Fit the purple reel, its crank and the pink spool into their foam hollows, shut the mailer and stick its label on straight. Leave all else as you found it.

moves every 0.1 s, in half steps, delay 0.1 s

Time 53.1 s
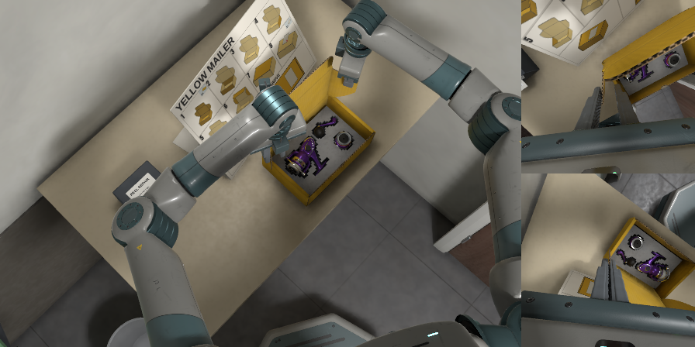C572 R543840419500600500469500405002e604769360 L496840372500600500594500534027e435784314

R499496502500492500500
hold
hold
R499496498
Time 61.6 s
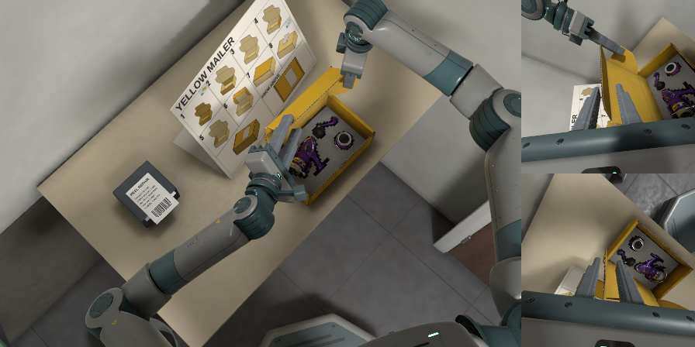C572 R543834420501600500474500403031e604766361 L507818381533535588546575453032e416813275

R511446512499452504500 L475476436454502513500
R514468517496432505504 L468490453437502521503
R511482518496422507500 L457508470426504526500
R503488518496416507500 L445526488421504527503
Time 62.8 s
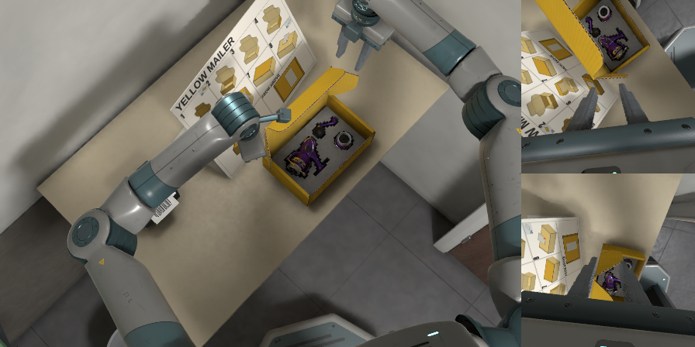C572 R541828427493599492582502443044e597758363 L487828376511598514528510404044e418778308

R484500510503438509500e453492503 L495500496
R489498507502450507500
R494498505503466505500 L501498498499500502497
R497498503501478502505 L501498498
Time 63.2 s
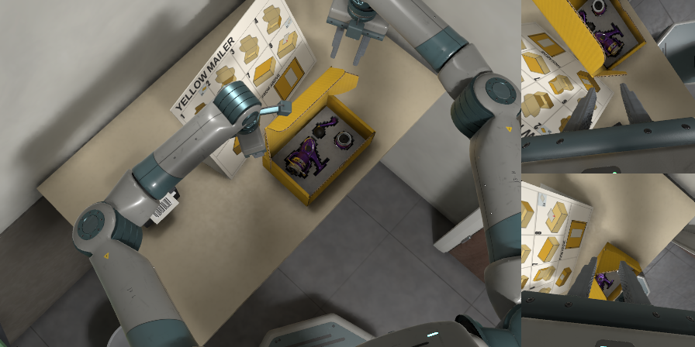C572 R539828429491599490595506471044e592757364 L486828376510599510528507404046e420777310

L501498498500500500500
hold
hold
R499498496500500500505
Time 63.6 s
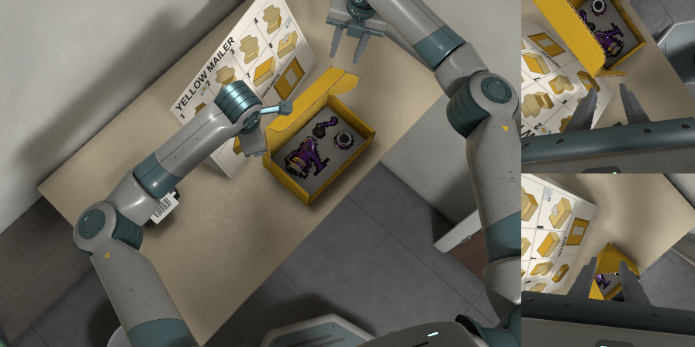C572 R539828430491599490597507475049e591757364 L486828376510599510528507404046e420777310

R499498496500500500497
hold
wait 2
R502500494 L499504496
R502508492502502501500 L497512495
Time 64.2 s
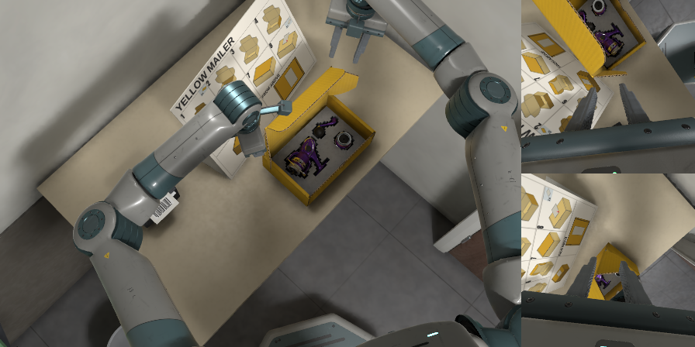C572 R539828430491599490597507475046e590757364 L486828376510599510528507404046e420777310

R502524492 L497526495500502500500
R502538494 L499540498
R501548496 L501550498
R500550494500500500509 L504552501500500500509
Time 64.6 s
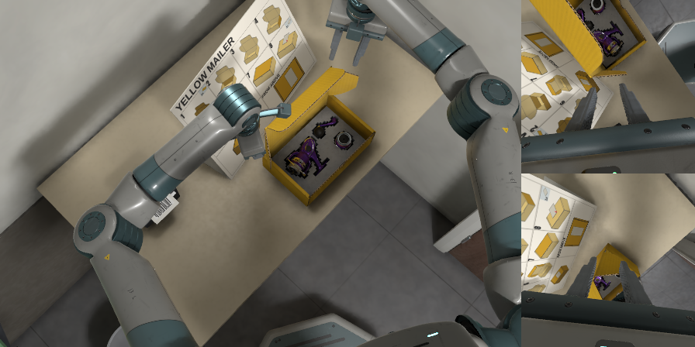C572 R539832429490599491596507475046e591760363 L486833376510599510527507404046e420779309

R498540485 L514542502
R493524475500500500504 L522528504502500501505
R491510468 L531512509502500501500
R489504461 L534502510
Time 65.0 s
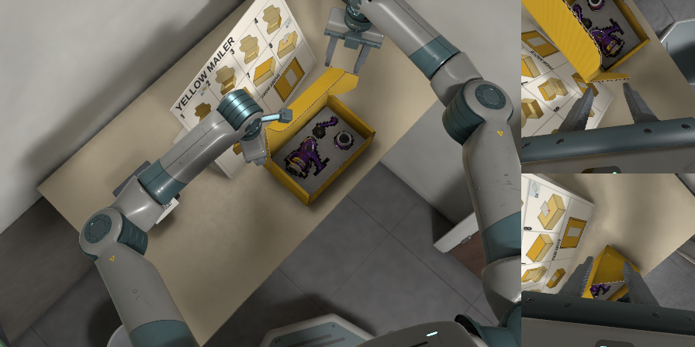C572 R538838428490599490596507475060e592763362 L488839376510599510527507404060e423782309

R487500461 L533498514
R482498461 L531498515
R481498465 L528498517
R481500465499500502500 L528498517
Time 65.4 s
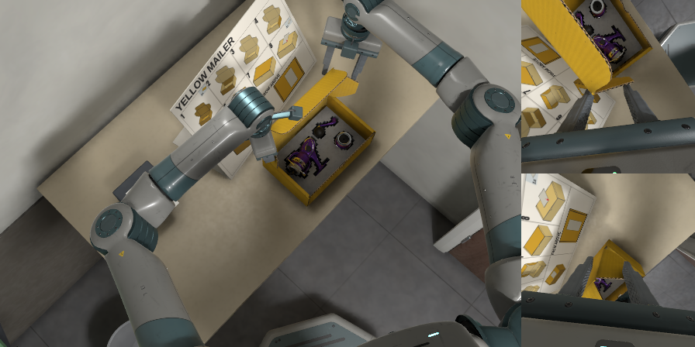C572 R536839422491599491596507475060e596765361 L493840379510599510527507404060e428782312

R491504466501500502500 L529502509504500501500
R502508465503500505503 L530506497505500504497
R516514467506500508500 L530514482507500506500
R526518468508500509495 L529518471508500509500
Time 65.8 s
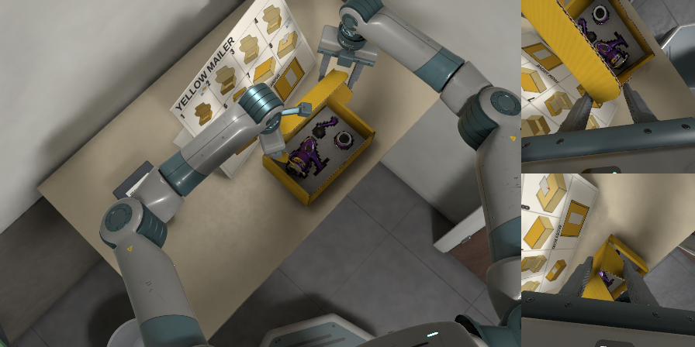C572 R535840417489599492596508475063e602768360 L497840380508599511527508404057e431783313

R528522469507500511500 L531522467510500509500
R528526471507500511500 L529526467510500509500
R525530472507500511500 L528530471510500509500
R523530473510500509500e556522479 L524532474510500509504
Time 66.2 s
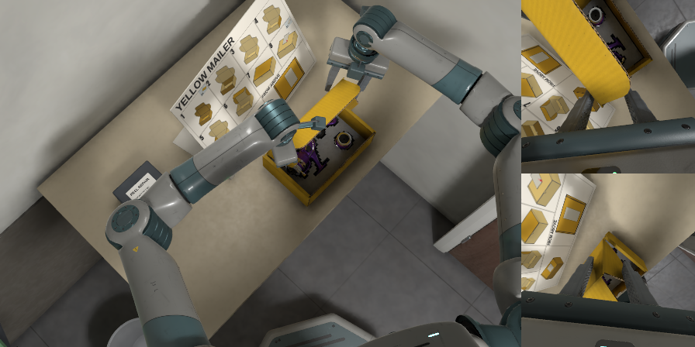C572 R539844413484599496596515475058e614772357 L502844376503599516526515405058e433786313

R520532477510500509500 L523536478508500509500
R519536479510500509505 L520536481508500509500
R515538479507500511500 L516540482508500509500
R514540481508500509503 L513540483508500509500
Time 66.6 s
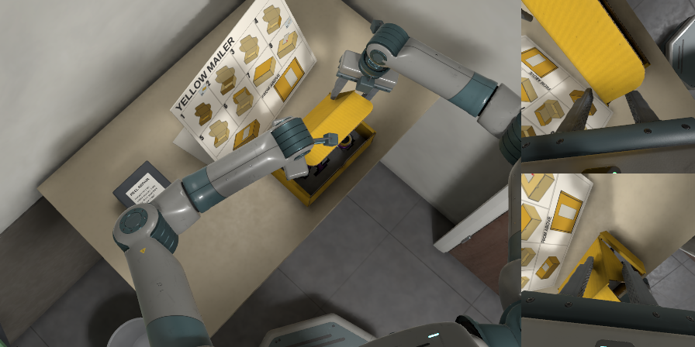C572 R543849410479598502595521476063e622776353 L506849373498598521525521406062e436790312

R509538484508500509500 L512542487508500509500
R506538487507500506504 L509542490507500506505
R501540490 L506544493501500502500
R499538496498500499509 L503544497497500497512
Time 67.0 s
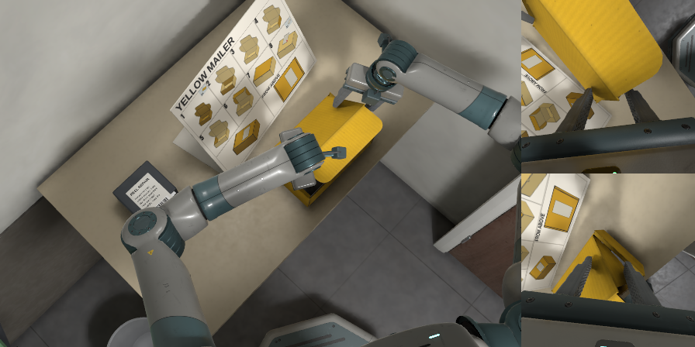C572 R544856408475597506594526477067e627780350 L508856371494596526524526407068e438793311

R494540498492500491500 L498542501492500491500
R489538501487500488500 L494540505487500488500
R489528501 L494530505489500488500
R492514500494500492500
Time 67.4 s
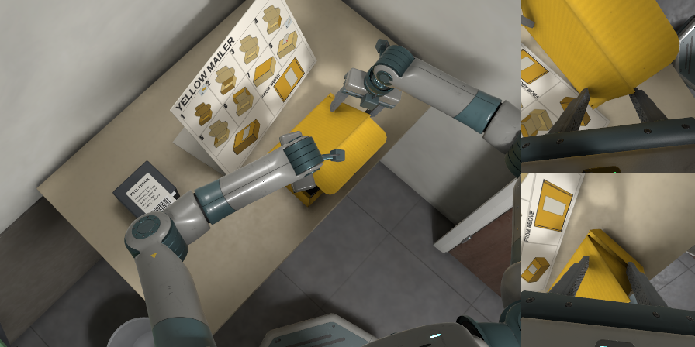C572 R544862408479598501595521476076e620782351 L508862372498598521525521406076e438795309

hold
hold
hold
R505484497505502504503 L498488491503500505503
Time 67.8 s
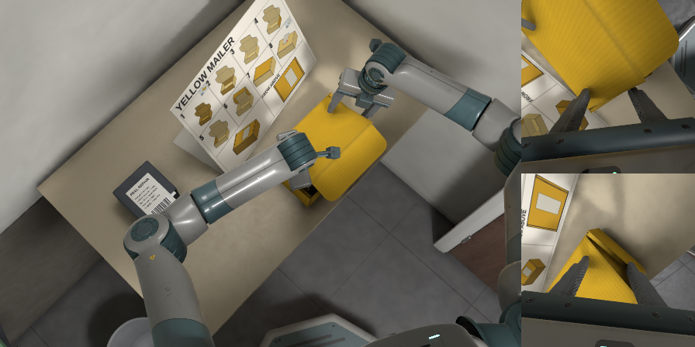C572 R543863408480598500595519476076e619782352 L508863372500598520525520405076e438796309

R512470495508502509497 L498472485508500509500e500486508
R521454494511502512500 L498452479511500512495e497480511
R523442494513502512507 L496436478513502512500e492472514
R522426502508502509500 L484436485508510509505
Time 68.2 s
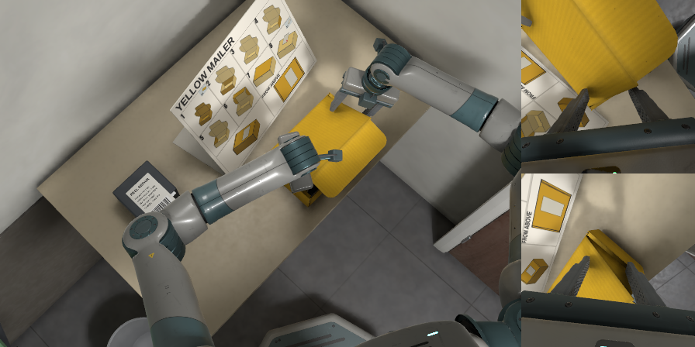C572 R546858408475597505594525477077e627780349 L507858370495597525524526406074e437793310

R518408518501506502504 L467442499503520503509
R502394528492512491500 L448466528497542495500
R489388528485522481500 L437492556495562490500
R474390496479530471500 L445502586496578486500
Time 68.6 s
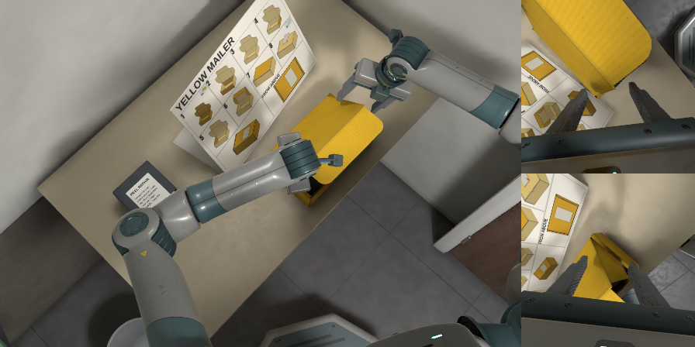C572 R548845411476597506593525473081e627773352 L503851371498596527511527404083e429787310

R468396461477536464500 L464502606498584485505
R463418420480536463500e424448538 L491500621503586484500
R461440394481534465503 L517506624507584483500
R456468382484532468500 L538524618511578483500
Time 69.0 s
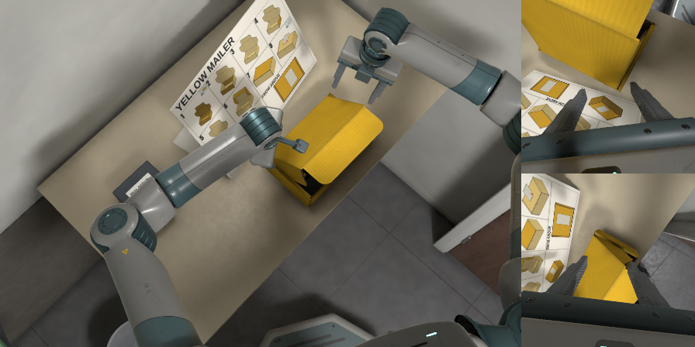C572 R542830405494600498589505454082e616765359 L497853388516596521469525408088e428781313

R453488386486528471500 L549544602513568483500
R453506400488522476500 L550558578513554485500
R456514418491516481500 L544562555512542489505
R464516439494512486500e453508505 L532550533509528492500
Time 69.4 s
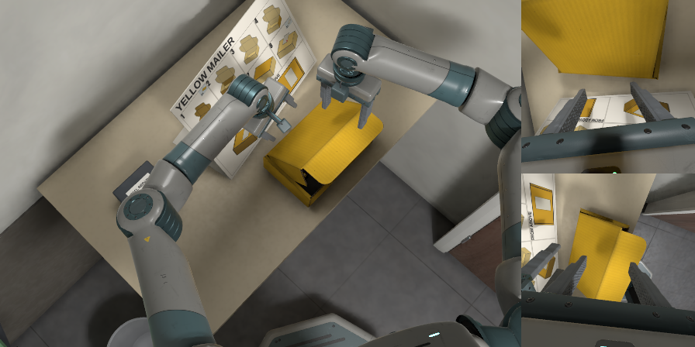C572 R535828389508599491580488442084e607765360 L504860404532593517441533426088e443783319

R475512457e465498506 L523536515507518496497
L515520505
hold
L505502497
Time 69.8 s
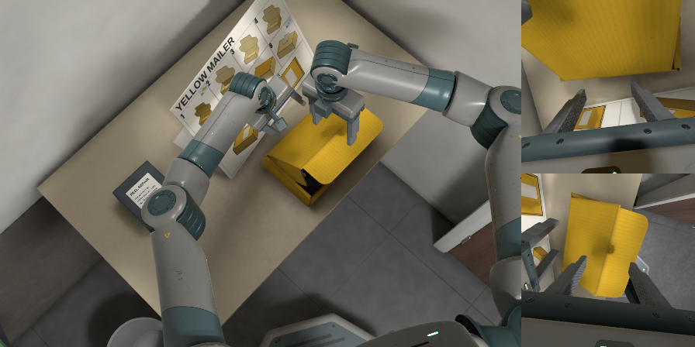C572 R531830382512599488577483439084e603765361 L508866407536592517435537434090e449785320

hold
hold
hold
hold
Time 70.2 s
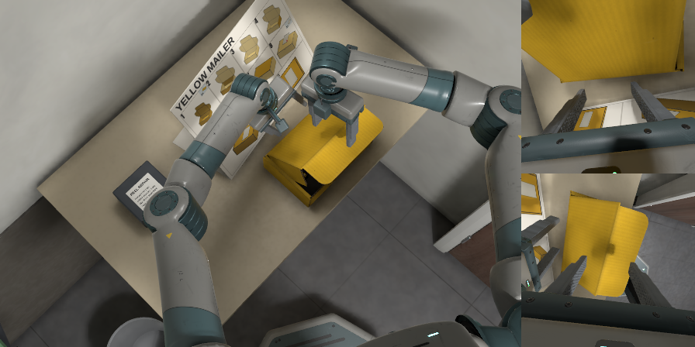C572 R531830382512599488577483439084e603765361 L508866407536592517435538434090e449785320

hold
R504514493 L499510496
R508528488 L502522494
R513544485 L504534493
R515548484 L504538493
R518550482502500501500 L505534491
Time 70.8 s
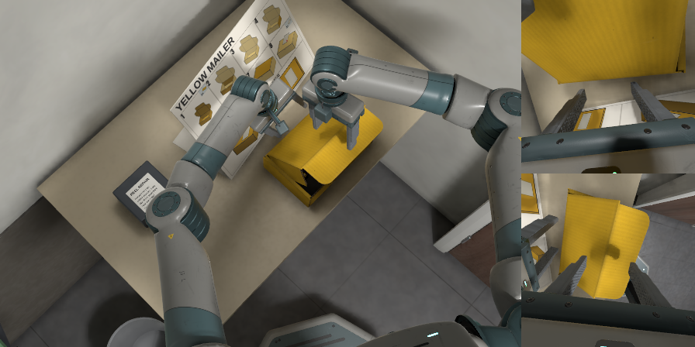C572 R532835381512599488577483439084e605768360 L508870407536592517435538434090e451787319

R516548480505500504500 L507528490
R515546479508500509500 L510516488
R511540483513500512500 L510508486
R508536488516500515500 L506502487
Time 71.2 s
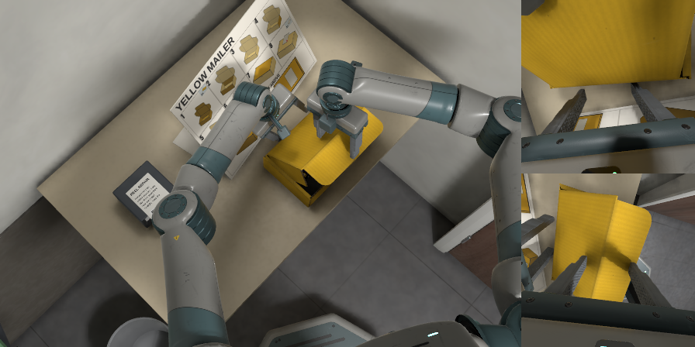C572 R535844378509599491578488438084e610773357 L510874406536592517435538434090e453789318

R502530494518500518500 L503498490
R498526501517500520500
R492524506517500520500
R489522509516500517500
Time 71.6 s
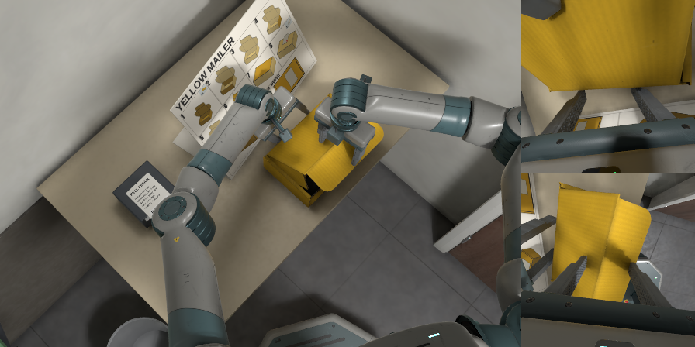C572 R535848378499600501578501438085e618776354 L510875405536592517435538434090e452789318

R486522511513500512500
R485520514510500509500
R483522516
R480522517502500501500
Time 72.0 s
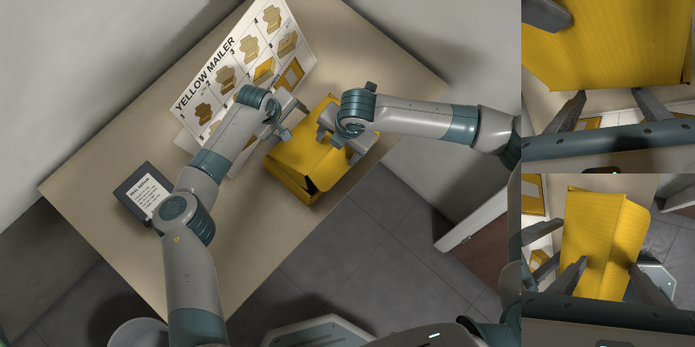C572 R533852380493600507578509438085e620779353 L510874405536592517435538434090e452789318

R478520518497500497500
R476520518493500494500
R476516518492500491500
R481510513
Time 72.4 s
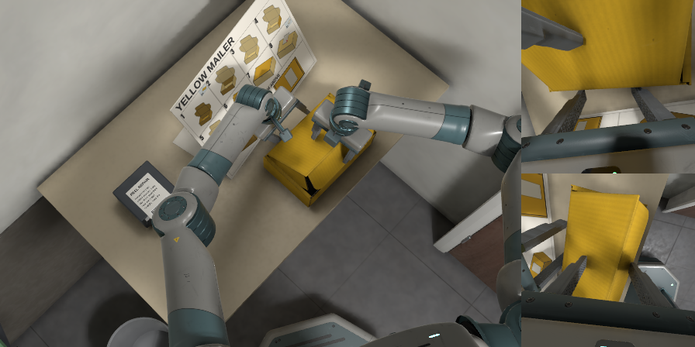C572 R531855383496600503578505437085e613780354 L510874405536592517435538434090e453789318

hold
hold
hold
hold
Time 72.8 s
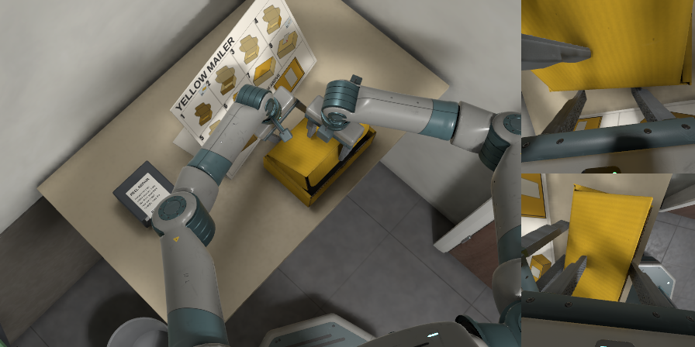C572 R529856384498600502578503437085e611780355 L510875405536592517435538434090e452789318

R497504497503500503500
R497508497505500506500
R497514495507500506500
R497518495510498509500
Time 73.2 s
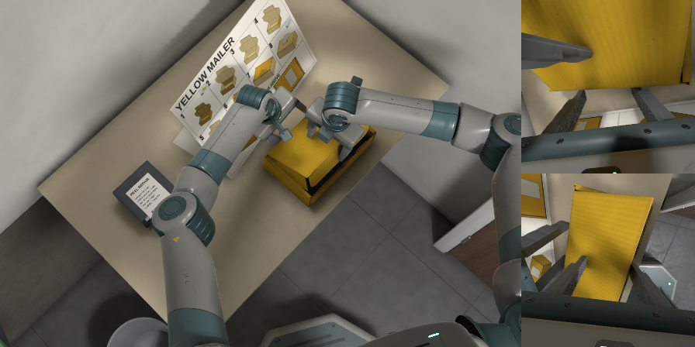C572 R529857384496600504578506437085e612781354 L510874405536592517435538434090e452789318

R500520494511498512500
R502524492511500512500
R502524492511500512500
R505522491511500512500
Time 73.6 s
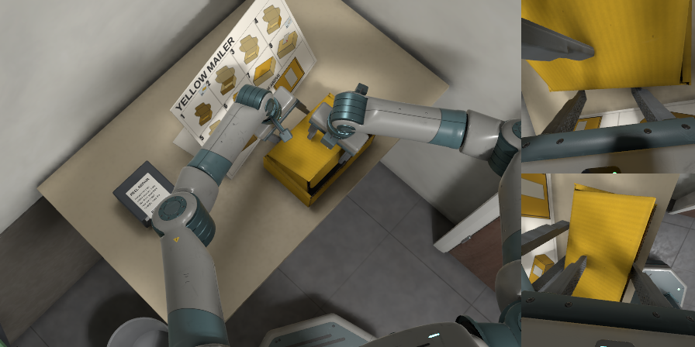C572 R530860384490599510577514438085e617783351 L510874405536592517435538434090e452789318

hold
hold
hold
hold
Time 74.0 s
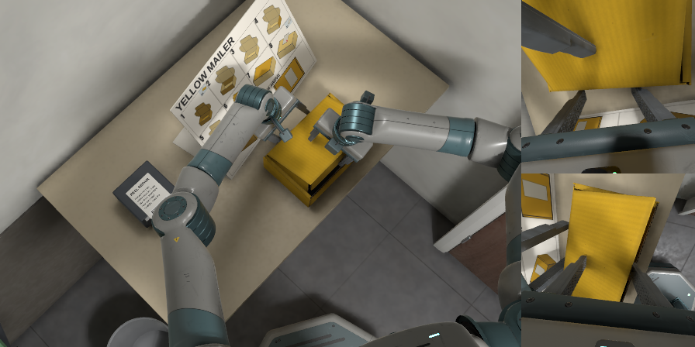C572 R530861383486598514576520439086e621785349 L510875405536592517435537434090e452789318

R510506495494498492510
R518508495489498488521 L499496498
R525508495484498483500 L496496499
R525504495484500483507 L493494502
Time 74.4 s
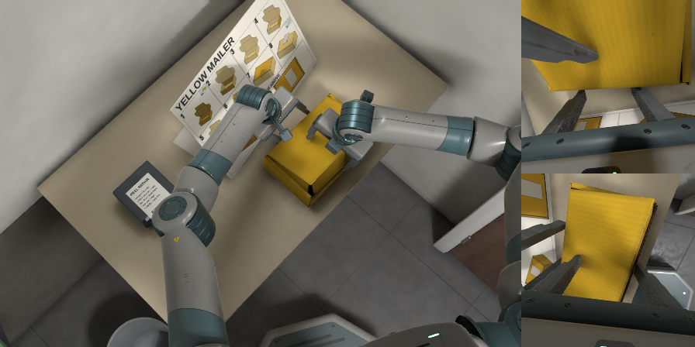C572 R532862383489599510578515439108e619784350 L510874405536592517435538434090e453789318

R526510491484500483500 L490488505
R520512489486500483500 L489482507
R516518488488500486500 L490474505
R511518491 L491466502
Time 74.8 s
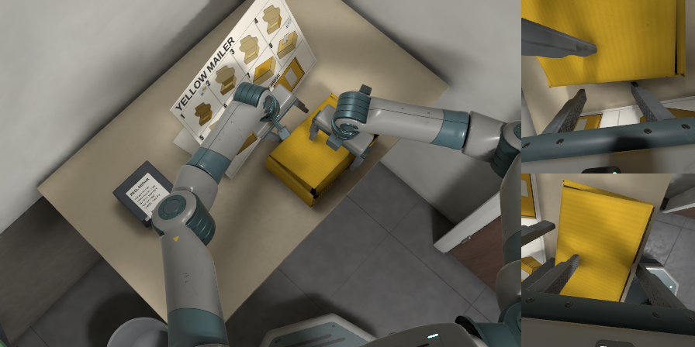C572 R535864382497600502579504438114e616783352 L509872406536592517435537434090e452788319

R509520492 L494458500
R506522493501502496500 L496452499
R504522495504502501500e501506496 L496450499
R504520495508502507495 L496454499
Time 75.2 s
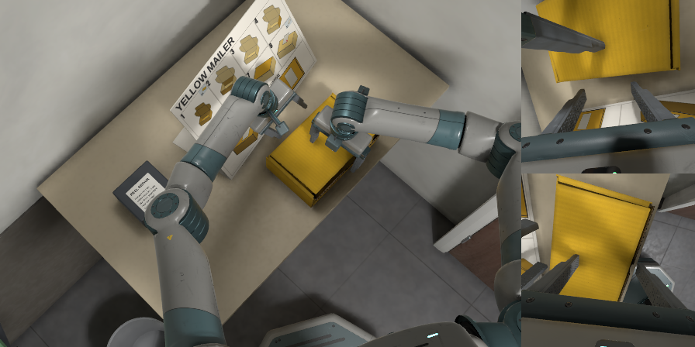C572 R535866382497600503578505438114e616784351 L508865407536592517435538434090e449786319

R503516497510500509500 L498466499
R501514498510500509492
R498510501508500507500
R493508504507500506494
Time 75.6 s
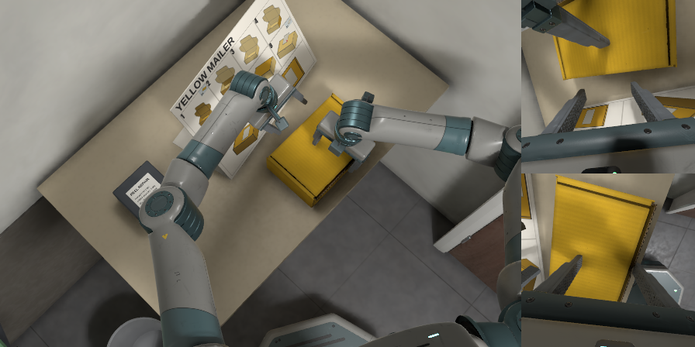C572 R535868382491599509578513438097e620785349 L508862407536592517435538434090e447784319

R492506506
R493506504503500503500
hold
R496504499
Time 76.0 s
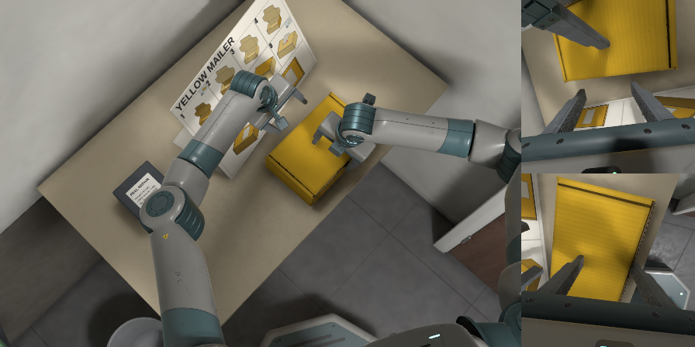C572 R534868383489599511578515439096e621786349 L508862407536592517435538434090e447784319

hold
hold
hold
hold
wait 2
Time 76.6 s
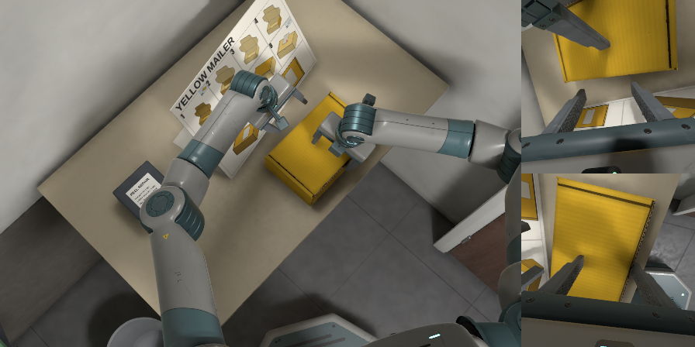C572 R534868383489599511578516439096e620786349 L508862407536592517435538434090e447784319

L497498497
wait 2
R499494498499500498507 L495482496
R497480497498500499513 L491464495e486478506
R492452498500500500500 L483430493
R483426493503500503492 L478402489
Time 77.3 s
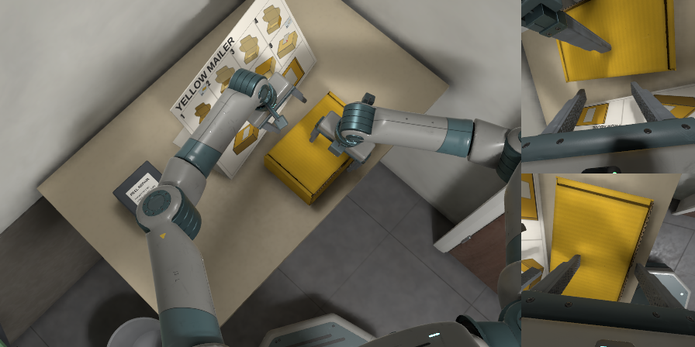C572 R533866383489599510578515439109e620785349 L507858407536592517435538434090e444782320

R451420481508502509500 L475382484
R413428470514504515486 L472374483
R380448462518504518500 L470372481498500499500
R362464459521504521494 L470374481
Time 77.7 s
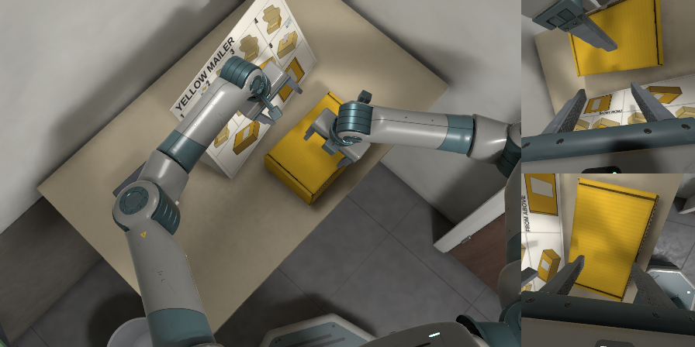C572 R523855380483597517575524439094e617783351 L503839405536592517435538434090e435774319

R356480457520504523500 L470376483e459436504
R353492454520504525493 L474382484
R355502453520504525500 L477394485
R357508449520504525494 L483412489
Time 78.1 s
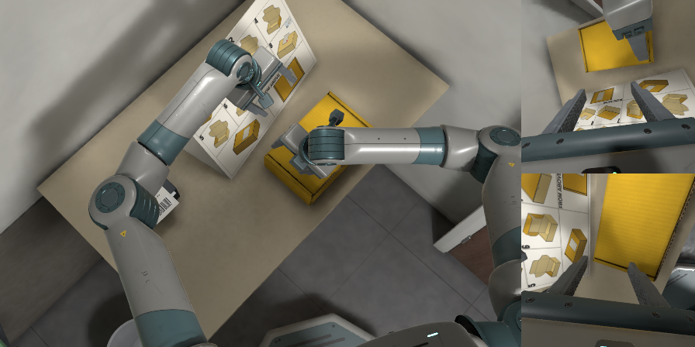C572 R497854373471591529569541441074e604790350 L498819403536592517435537434090e428764320

R360514452522504525500 L486436490
R361518454522504525493 L492458493
R361520454524504526500 L495476496
R361518454523504528494 L499488498
